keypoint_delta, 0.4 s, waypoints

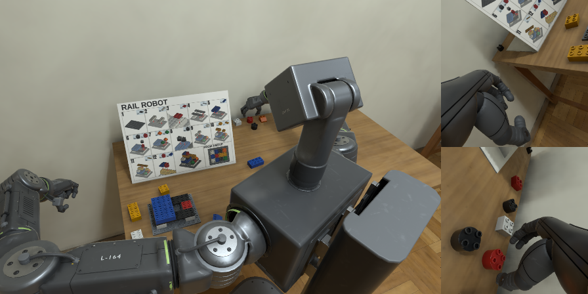R 182 742 1144, -4 93 37, -100 0 -10, 47, tips 13 10 104, 20 69 105, 6 69 105, -8 34 56, -18 33 50. L -431 690 530, 0 100 0, -15 0 -99, 16, tips 14 -20 91, 14 -59 92, 5 -37 63, -8 -34 55, -18 -33 50. Base. Camera 789, 3 64 76, 100 -4 0

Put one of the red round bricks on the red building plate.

R497531502492500498511500501t500506500i500495500m500495500r500500500l500500499 L500500500500500500500500500t500500501i500501500m500500500r500500500l500500500 B500500500
